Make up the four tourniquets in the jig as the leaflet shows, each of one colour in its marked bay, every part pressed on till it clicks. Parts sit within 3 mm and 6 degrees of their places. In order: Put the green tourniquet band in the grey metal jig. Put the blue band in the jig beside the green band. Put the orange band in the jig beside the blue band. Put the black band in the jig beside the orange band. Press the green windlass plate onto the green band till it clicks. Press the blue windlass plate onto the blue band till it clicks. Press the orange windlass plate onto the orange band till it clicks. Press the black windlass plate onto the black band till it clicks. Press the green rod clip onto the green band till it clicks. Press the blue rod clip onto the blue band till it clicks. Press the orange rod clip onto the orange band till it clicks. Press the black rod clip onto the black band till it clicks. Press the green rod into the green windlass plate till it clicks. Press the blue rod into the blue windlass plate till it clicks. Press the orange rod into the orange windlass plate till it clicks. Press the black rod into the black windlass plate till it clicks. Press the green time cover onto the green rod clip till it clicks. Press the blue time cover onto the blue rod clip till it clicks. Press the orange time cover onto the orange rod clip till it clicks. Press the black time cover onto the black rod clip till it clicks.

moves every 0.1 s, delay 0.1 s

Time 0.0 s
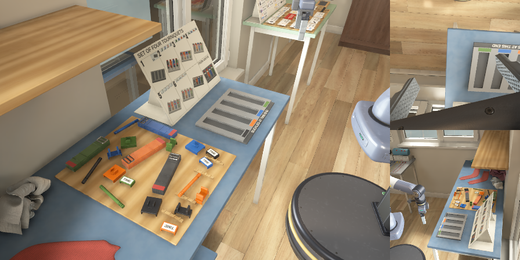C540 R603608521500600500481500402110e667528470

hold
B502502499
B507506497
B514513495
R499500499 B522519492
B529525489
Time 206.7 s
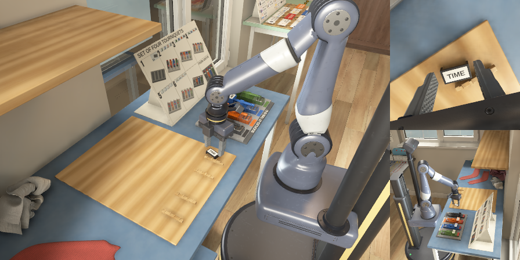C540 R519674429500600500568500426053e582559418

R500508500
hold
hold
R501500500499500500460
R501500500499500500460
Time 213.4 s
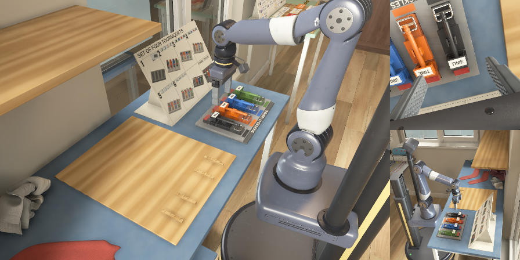C540 R527644467500600500448500415085e590558417

R504489498
R502494499
hold
hold
hold
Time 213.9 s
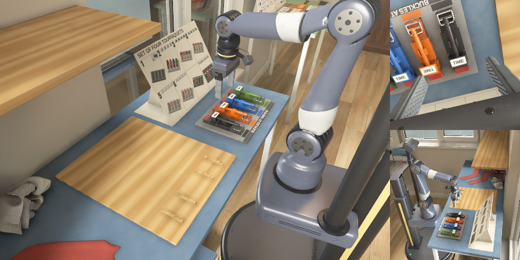C540 R529638466501600500448500415085e593558415

hold
hold
hold
hold
hold
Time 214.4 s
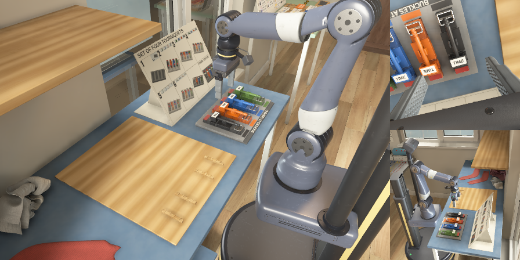C540 R529639466501600500448500415085e593558415

hold
hold
hold
hold
hold
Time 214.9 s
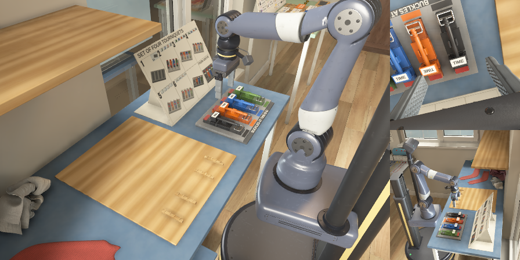C540 R529639466501600500448500415085e593558415

done
